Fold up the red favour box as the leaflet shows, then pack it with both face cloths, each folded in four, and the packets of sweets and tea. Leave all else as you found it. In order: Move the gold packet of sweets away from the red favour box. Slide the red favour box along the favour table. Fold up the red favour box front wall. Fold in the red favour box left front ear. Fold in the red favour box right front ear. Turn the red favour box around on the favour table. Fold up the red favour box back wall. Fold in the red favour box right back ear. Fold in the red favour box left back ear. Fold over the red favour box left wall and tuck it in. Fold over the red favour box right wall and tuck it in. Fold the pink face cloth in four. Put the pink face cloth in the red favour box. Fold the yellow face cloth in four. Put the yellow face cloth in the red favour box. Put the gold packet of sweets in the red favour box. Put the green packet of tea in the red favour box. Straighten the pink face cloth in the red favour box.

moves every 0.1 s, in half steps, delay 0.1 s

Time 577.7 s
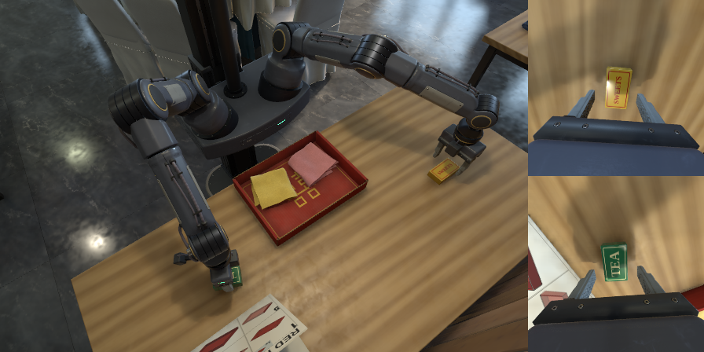C556 R460719316500600501480499598076e429612370 L631720400500600501556500417076e562637431

R492512499498502500497 L502512502500500500496
R490520497 L504522500
R492522497500502498496 L506524499500498500497
R494524497500502500496 L504526498
R498524498500502500496 L502522498498500500497
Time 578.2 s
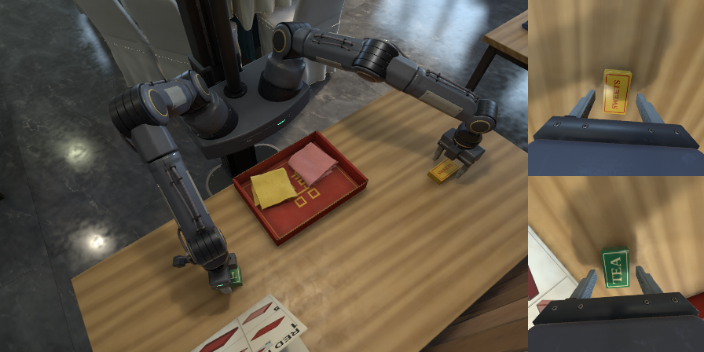C556 R458724315500600501482499598072e429614368 L632725400500600501557501418072e564641431

R502522498 L500520500498500500497
R500522500 L500520504
R500516502 L500516502500500500497
R498510502 L500510500500500500497
L498504500
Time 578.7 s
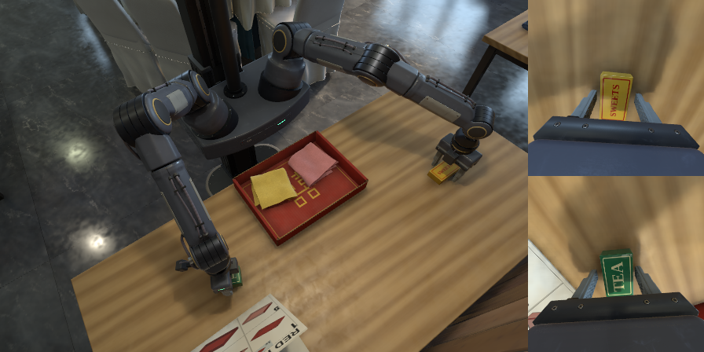C556 R458729314500600501483499598068e430617366 L632730399500600500557500418069e565644431

hold
hold
R500500502500500500503
hold
hold
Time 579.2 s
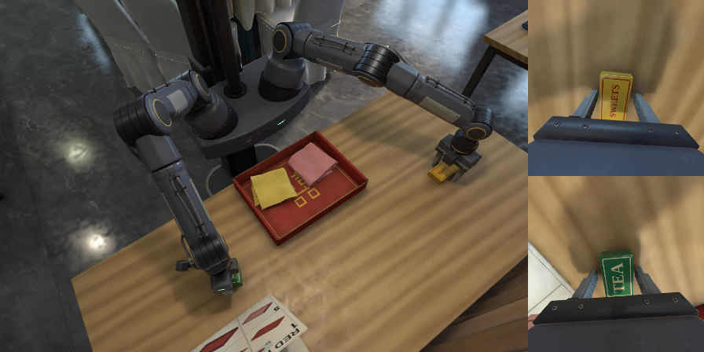C556 R458730314500600501483499598068e430618366 L632730399500600500557500418066e565645431

R498498502500500500496
hold
hold
L500498502500500500497
R500498502498500500497
R500498502498500500497 L498500502
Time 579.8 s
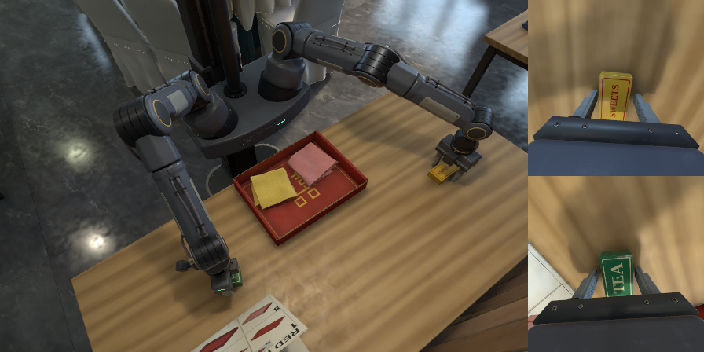C556 R458730314500600501483499598065e430618365 L632730399500600501557501418066e565645431

R500498502500500500497
R498498500500500500497 L498498502500500500497
R500498500500500500497
R500498502500500500497 L500498502500500500497
R500498502500500500497
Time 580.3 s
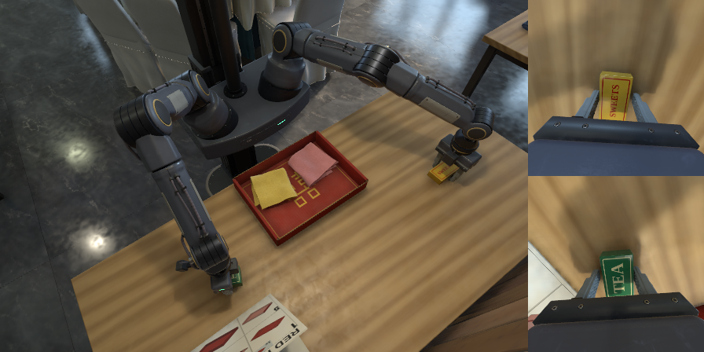C556 R458730314500600500483500598058e430618366 L632730399500600501557501418057e565645431

R498498502500500500497 L498500502500500500497
R498498502500500500497
R498498502500500500497 L498498502500500500497
R500498502500500500497
R500498502500500500497 L500498502500500500497
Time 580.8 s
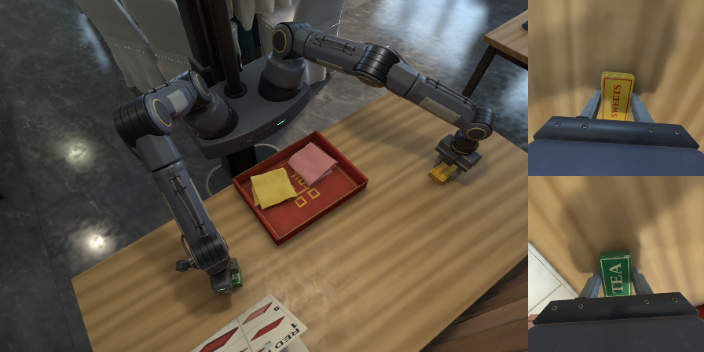C556 R458730314500600501483499598050e430618366 L632731399500600501557501418051e565645431

R500498502500500498497
L498498502500500500497
R500500502500500500497
L498498502498500500497
R500500502500500500497
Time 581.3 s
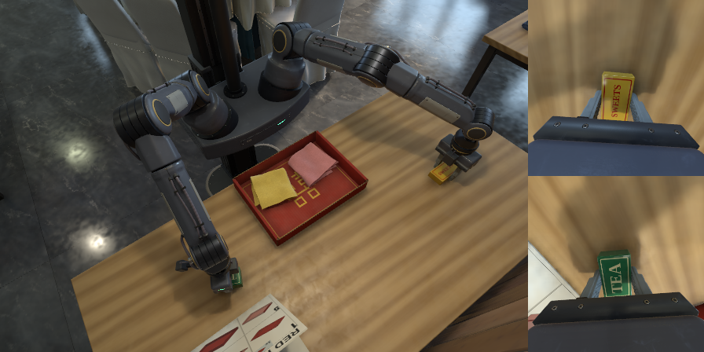C556 R458729314500600501483499598049e430618366 L632730399500600501557501418049e565645431

hold
hold
L500500500500500500497
R498498502 L500498500
R498490502 L498490502
R498480502 L498480502500500498500
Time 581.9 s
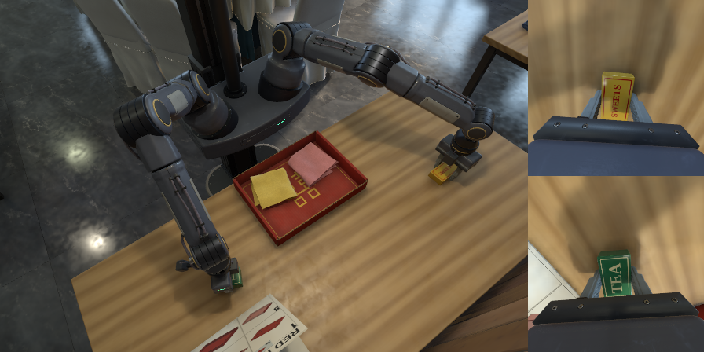C556 R458729314500600501483499598049e430618366 L632730399500600500557501418049e566645431

R500468502 L498468502
R503462506500498500500 L494462501e490486495
R509460513500496500500 L482460500
R516460523500494500500 L468460497500502500500
R521460530500492500500 L451458494
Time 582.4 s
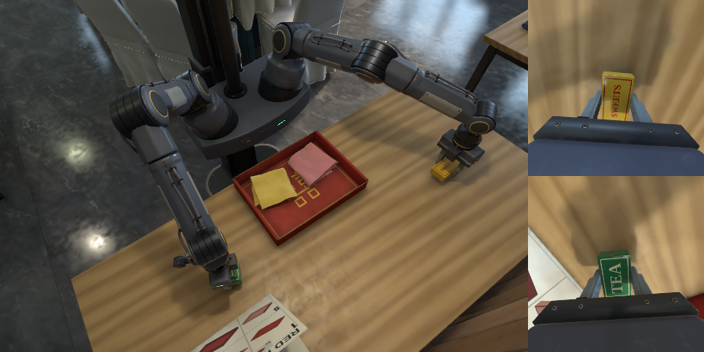C556 R459723315500600501481499598049e429613369 L631724399500600500557500418049e563640430

R525462536500492500500 L439462495
R530466539500490500500 L433466494
R530470539500490500500 L433470496
R536478541500488500500 L429476494e441462487
R540484545500488500500 L423482493
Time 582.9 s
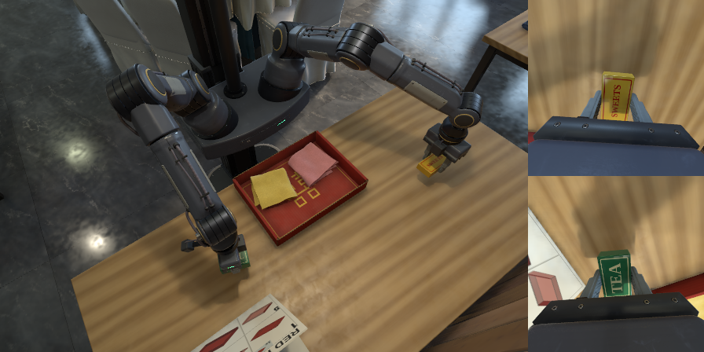C556 R465714324500600501474500597049e430606375 L616715397501600500556500417049e550626428

R542492546500488500500 L415488494
R542496544500488500500 L415490498
R542496546500486500500 L411492496
R543496548500486500500 L409496494502502500500e434474498
R543494550500486500500 L409498494e432480498
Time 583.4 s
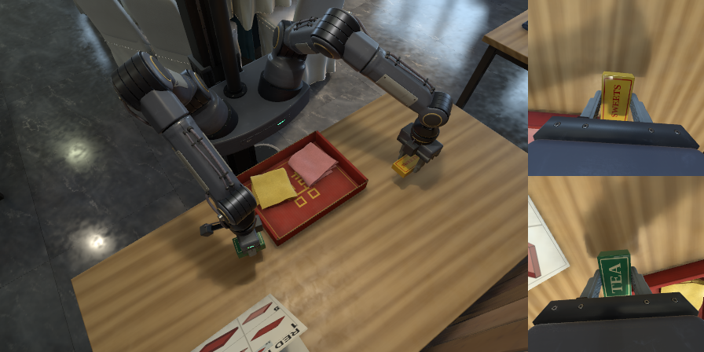C556 R476712335500600500463499593049e434603378 L595712395501600500556500417049e533616428

R543494548500488500500 L415498496e438482500
R545494550500488500500 L411498496e438482506
R543496548500488500500 L409498496e438482508
R540498547500486500500 L411498498e439484510
R542498544500486498500 L413498496e441486509
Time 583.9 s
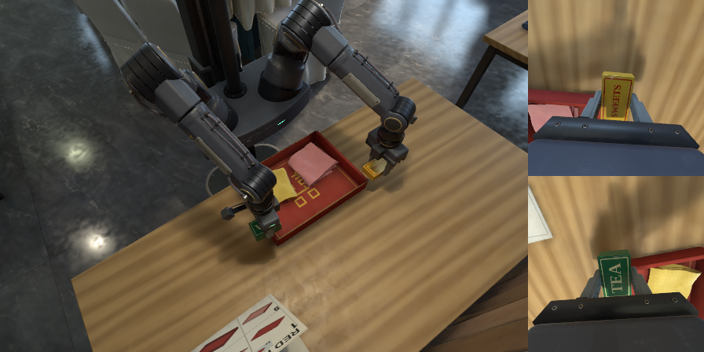C556 R487711347500600500453499588049e439600381 L572712394501600501556500417049e516610429

R540500545500488500500 L417500495500502502500e445492511
R540500545500490500500 L419502491e447496511
R537502537 L431502488e454500506
R535506529 L442504485
R532510523 L452508480
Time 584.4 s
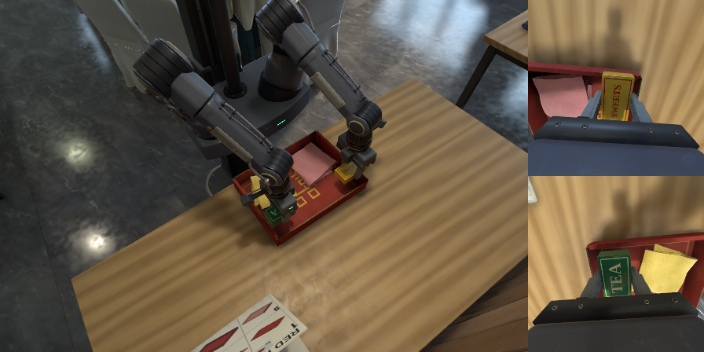C556 R498711358500600500445500583049e445600383 L551712392500600501555501416049e501608432

R530508519 L458510478
R524506518 L464508479
R517502514 L477506486
R509500509 L487502493
R505500506
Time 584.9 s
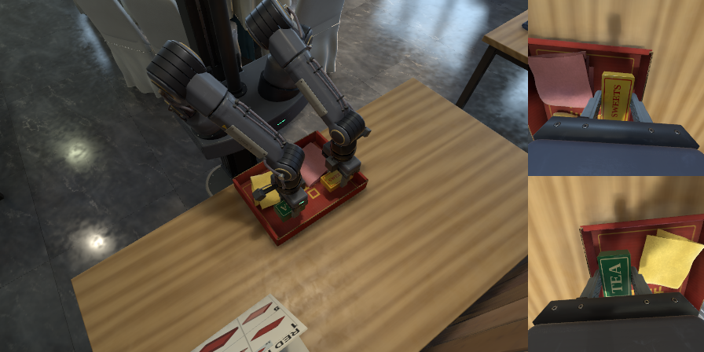C556 R504714362500600500445500583049e451601383 L541714387500600501555501417049e496610431

hold
hold
R498506502 L500508502
R500516502 L502518504e499512490
R500528502 L503528506e501518486
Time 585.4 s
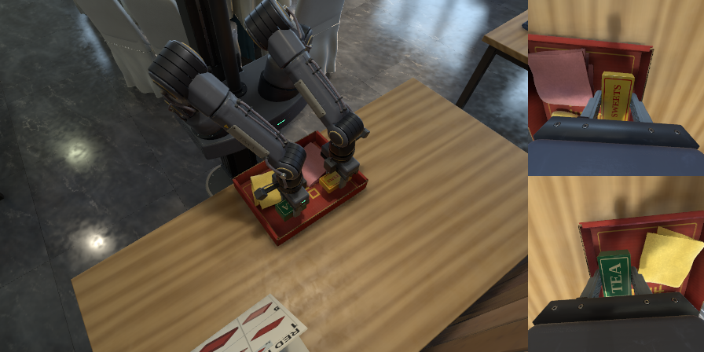C556 R505714362500600500445500583049e451602383 L541715386500600501555501416049e496610431

R500534502 L505532506
R498536502 L502536504498500500500
R496534502 L500534504
R498530504 L498532504
R500522504 L500526504
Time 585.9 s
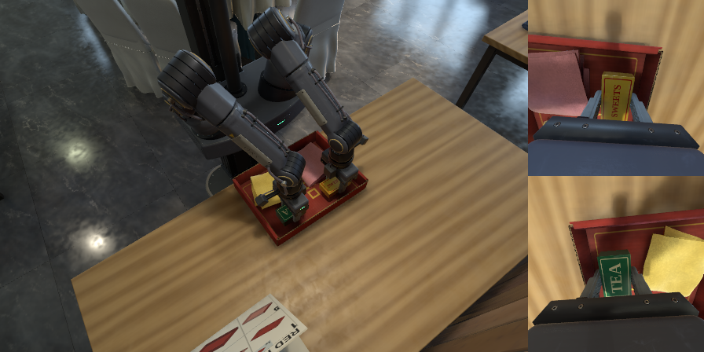C556 R505723362500600500445500583049e455606380 L541723387500600501555500416049e497614427

R500516502 L500520502
R500512502 L500514500
R498508502500500500500 L500508500
R498504502 L500506502
hold
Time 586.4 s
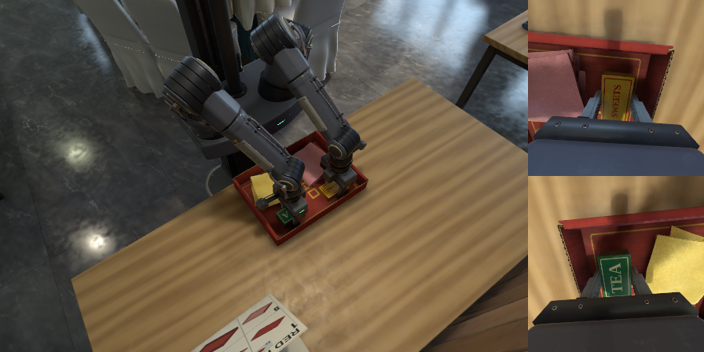C556 R505728363500600500445500583049e457608379 L541729387500600500555500416049e498617425

hold
hold
R500504502 L500500500
R500508502 L500502500
R498508502 L500504502
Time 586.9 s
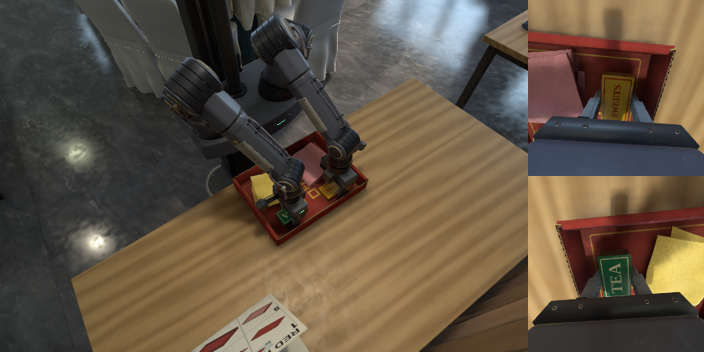C556 R505728363500600501445499583049e457609379 L541729386500600500555500416049e499617425

R500506502
hold
L498500502
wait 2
R498502502
R498500502500500500511 L500498502500500500511
hold
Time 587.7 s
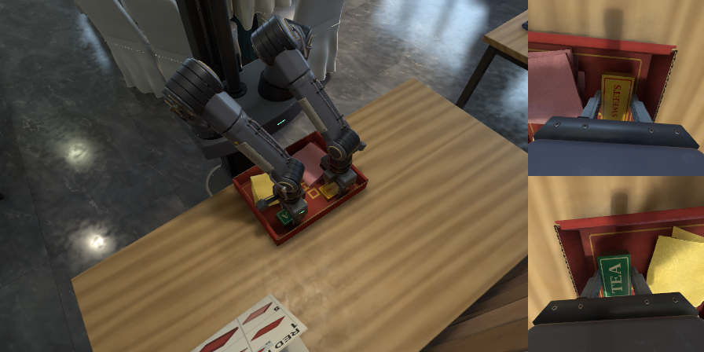C556 R505729363500600501445499583049e458609378 L541730387500600501555501416049e499617425

hold
hold
hold
hold
R500488502 L500490502e492500501
R500476502 L500478502
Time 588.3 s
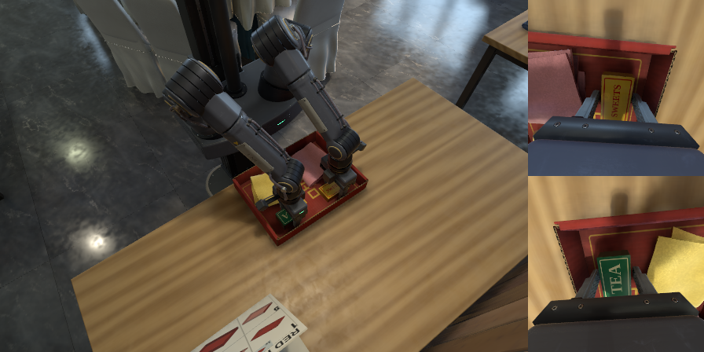C556 R504729363500600501445499583060e458609378 L541730387500600501555500416060e499617425

R498464502 L500466500
R498458502 L502458500
R498456502 L500454502
R498456502 L498452504498500500504
R496458504 L499454506e490480519
